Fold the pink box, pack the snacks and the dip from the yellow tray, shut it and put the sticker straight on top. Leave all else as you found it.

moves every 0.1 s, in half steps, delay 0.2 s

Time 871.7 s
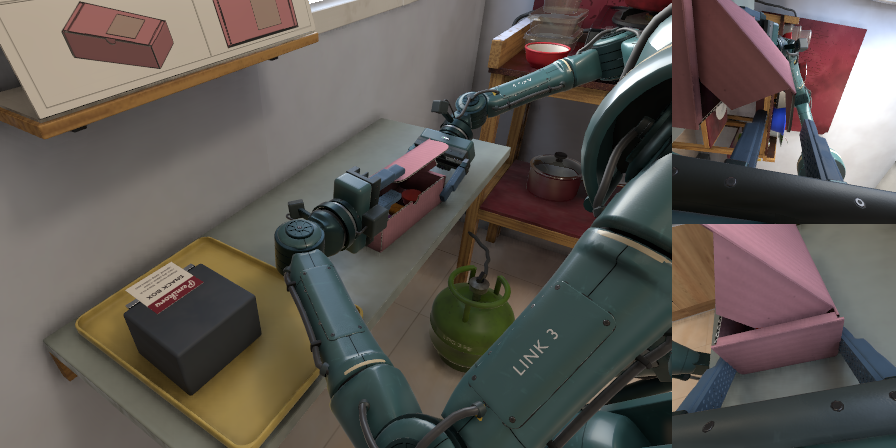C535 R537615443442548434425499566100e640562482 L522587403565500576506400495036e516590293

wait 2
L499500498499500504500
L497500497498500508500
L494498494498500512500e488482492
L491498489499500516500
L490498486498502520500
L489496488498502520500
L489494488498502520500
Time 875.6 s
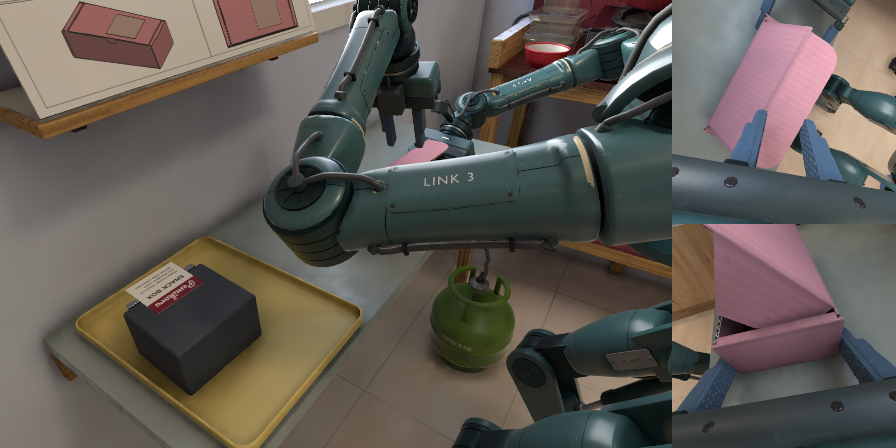C535 R537615443442548434425499566100e640562482 L527578417519596522591491459036e494558341

L517510526484524518500e513450552
L514508523487520515500e515450546
Re498494501 L511506518488516513500e516456538
L509506513491512510500
L506504508494508506500
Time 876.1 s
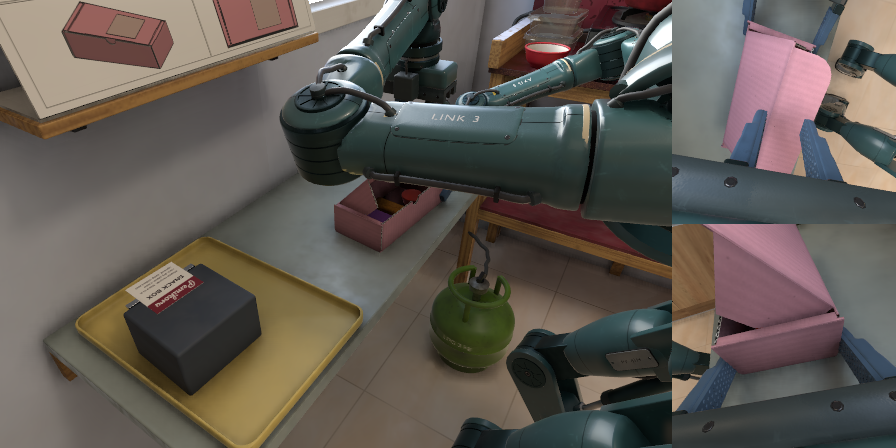C535 R537615443442548434425499566100e640562482 L532580424505600505581499441036e497544356

L503504503
L499502502500502500500
hold
L500500500
hold
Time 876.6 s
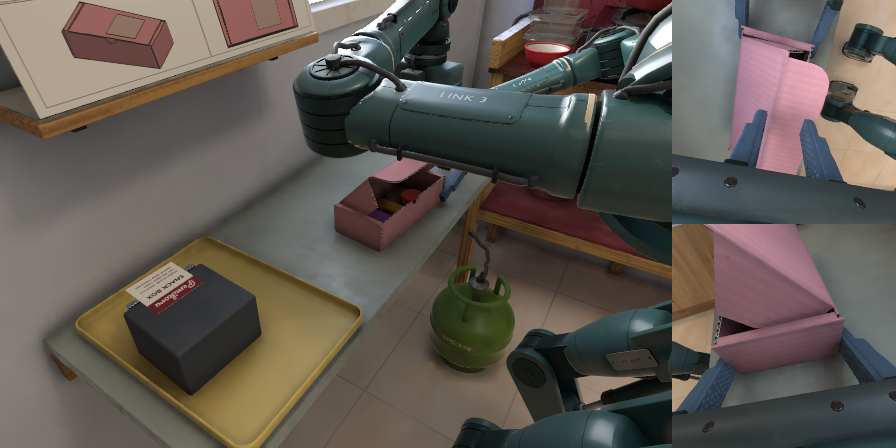C535 R537615443442548434425499566100e640562482 L533581426500600500577500436036e499541361

L500502500
L498508499
L498514499
L498516499
L496516499
L496516499502498501500
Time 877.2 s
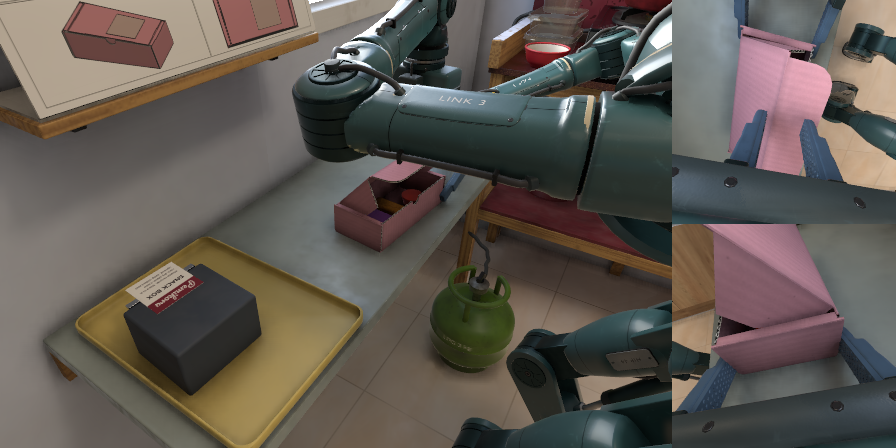C535 R537615443442548434425499566100e640562482 L532583426500600500577500436036e499542360

L500514500
L500510500503500503500
L502508501505500506500
L502508501506500508500
L502510501508500509500
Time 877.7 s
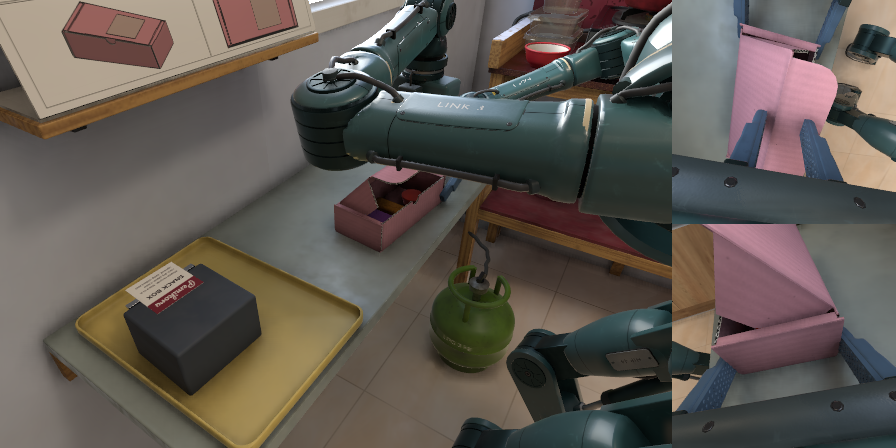C535 R537615443442548434425499566100e640562482 L532586426498600502577502436036e499544360

L500510500508500509500
L498510499508500509500
L498510501508500509500
L496512501508500509500
L498514501506500508500
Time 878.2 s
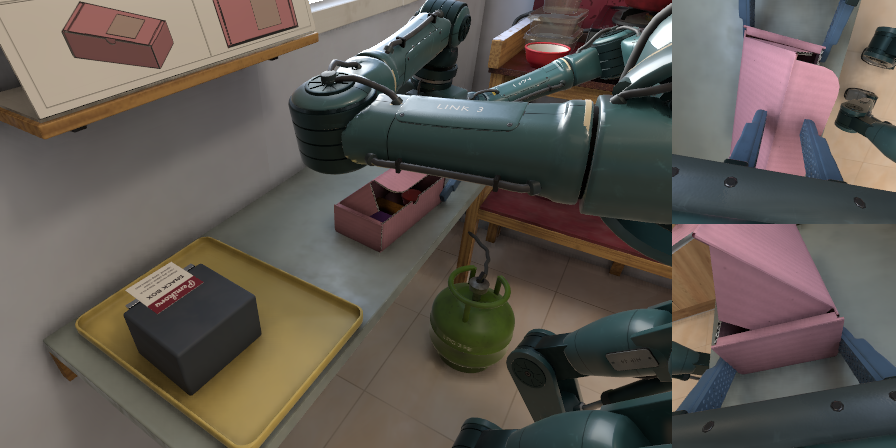C535 R537615443442548434425499566100e640562482 L533588426492599508576511437036e498545358

L497514503506500508500
L496512505506500508500
L494512505506500508500
L495512503506500508500
L493512504
